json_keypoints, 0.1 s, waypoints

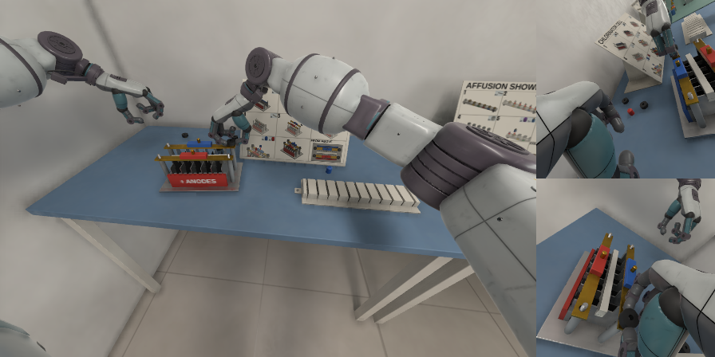R 709 342 111, 0 0 -100, -18 98 0, 10, tips 19 37 133, 31 79 135, 9 55 93. L 689 672 153, 11 -10 -99, -70 70 -14, 18, tips 25 -32 134, 25 -85 135, 9 -55 92. Camera 256 31 419, 71 28 -65, 37 -93 0
{"right": {"points": [709.2, 342.4, 231.4, 712.0, 327.5, 111.4, 706.7, 356.8, 111.3], "thumb": [18.6, 37.0, 133.5], "index": [30.7, 79.3, 135.1], "middle": [8.5, 55.0, 93.1]}, "left": {"points": [676.7, 683.8, 271.6, 676.2, 685.4, 150.1, 702.6, 659.0, 155.5], "thumb": [24.5, -31.6, 133.6], "index": [25.4, -85.0, 134.7], "middle": [8.7, -54.5, 92.5]}}

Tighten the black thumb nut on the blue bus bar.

{"right": {"points": [707.9, 342.2, 231.4, 711.6, 325.0, 111.3, 705.5, 360.0, 111.4], "thumb": [24.3, 32.6, 132.8], "index": [26.2, 83.8, 135.0], "middle": [8.5, 55.1, 92.3]}, "left": {"points": [676.4, 683.9, 271.3, 675.4, 685.9, 149.8, 702.6, 659.3, 155.2], "thumb": [24.5, -31.5, 133.6], "index": [25.5, -85.7, 134.7], "middle": [8.8, -54.5, 92.6]}}
